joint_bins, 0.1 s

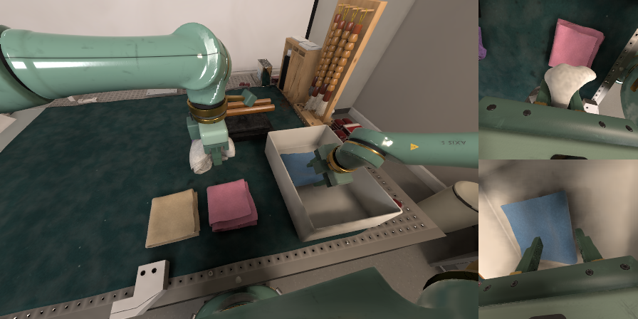R joints 115 79 -126 136 -144 75 -44, 416 -329 854, 35 0 -94, -94 2 -35, 56. L joints 116 9 -95 96 137 -104 30, 441 -21 994, 0 0 -100, -100 -3 0, 18. Torso joints 259. Base. Camera 175 -18 1289, 63 -15 -76, -22 -97 0

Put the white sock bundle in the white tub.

133 128 132 128 138 136 120 130 128 128 128 128 128 128 128 30 128 128 128 128
